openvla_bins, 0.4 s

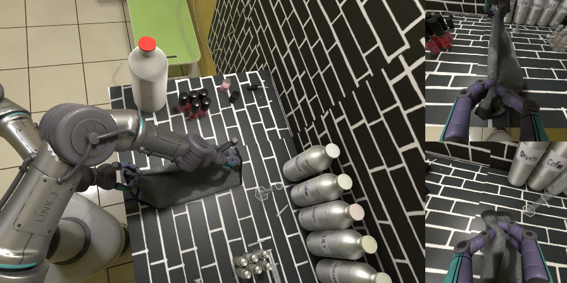R 46 41 696, 52 12 84, 46 80 -39, 0, tips 0 -3 91, 8 6 94, -8 8 95. L -177 82 637, 67 9 74, 21 93 -30, 2, tips 0 5 92, 8 -6 95, -8 -10 95. Camera 1545, 19 -33 -92

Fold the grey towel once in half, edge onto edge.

117 113 165 128 128 128 0 128 128 128 128 128 128 128 128 128 116 113 165 117 123 111 0 128 128 128 128 128 128 128 128 128
